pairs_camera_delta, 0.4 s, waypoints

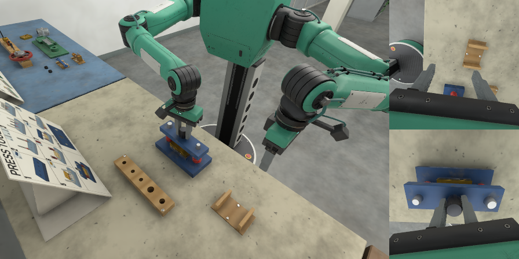R -38 12 726, -5 71 70, -86 -39 33, 28. L 200 70 545, -6 72 70, -69 48 -55, 72. Camera 631, 6 -71 -70

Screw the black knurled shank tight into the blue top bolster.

R: position x=+1 y=+0 z=+0 rotation rx=-1.9 ry=+26.1 rz=+25.6 grip=-4 | L: position x=+0 y=+0 z=+0 rotation rx=-0.1 ry=+0.1 rz=+0.0
